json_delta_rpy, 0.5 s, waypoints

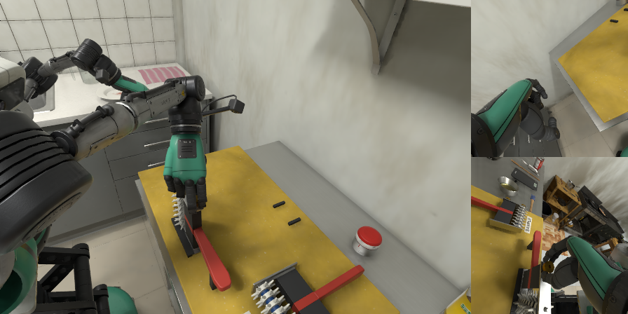R 433 -201 218, 0 0 -100, -37 -93 0, 20, tips 14 27 124, 24 59 125, 7 65 125, -10 43 56, -22 42 51. L 417 220 209, 0 0 -100, -100 0 0, 28, tips 16 -17 107, 16 -77 107, 6 -44 74, -10 -40 66, -22 -39 60. Base. Camera 299 -564 613, 42 69 -59, 87 -49 6

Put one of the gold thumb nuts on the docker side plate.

{"right": {"position": {"x": 0.2, "y": 4.5, "z": 0.6}, "rotation": {"roll": 0.2, "pitch": 0.1, "yaw": 66.0}, "grip": 0.39, "thumb": {"thumb_x": 1.3, "thumb_y": -7.1, "thumb_z": 0.0}, "index": {"index_x": 0.0, "index_y": 12.5, "index_z": 0.0}, "middle": {"middle_x": 0.0, "middle_y": 9.3, "middle_z": -0.4}, "ring": {"ring_x": 0.0, "ring_y": -1.3, "ring_z": 5.7}, "little": {"little_x": 0.0, "little_y": -1.1, "little_z": 3.1}}, "left": {"position": {"x": 0.1, "y": -0.9, "z": 0.8}, "thumb": {"thumb_x": 0.5, "thumb_y": -0.5, "thumb_z": 0.0}, "index": {"index_x": 0.0, "index_y": 0.8, "index_z": 0.4}, "middle": {"middle_x": 0.0, "middle_y": -0.1, "middle_z": -1.1}, "ring": {"ring_x": -0.1, "ring_y": -0.4, "ring_z": -0.8}, "little": {"little_x": 0.2, "little_y": 0.0, "little_z": 0.0}}, "base": {"forward": 0.4, "left": 0.1, "turn_left": 0.0}}
